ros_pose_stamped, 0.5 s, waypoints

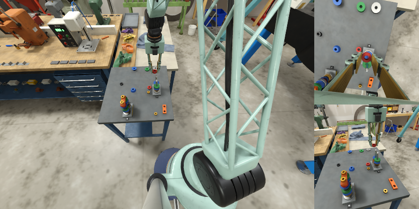R 720 191 218, 2 1 -100, 2 -100 -1, 36. Camera 47 206 793, 51 -3 -86, -5 -100 0
pose: {position: {x: 0.7200, y: 0.1914, z: 0.2178}, orientation: {x: -1.000, y: -0.009, z: -0.012, w: 0.006}}
gripper: {position: 0.0364}

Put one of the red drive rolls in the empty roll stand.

pose: {position: {x: 0.6974, y: 0.1783, z: 0.2101}, orientation: {x: -1.000, y: 0.001, z: 0.000, w: 0.000}}
gripper: {position: 0.0275}
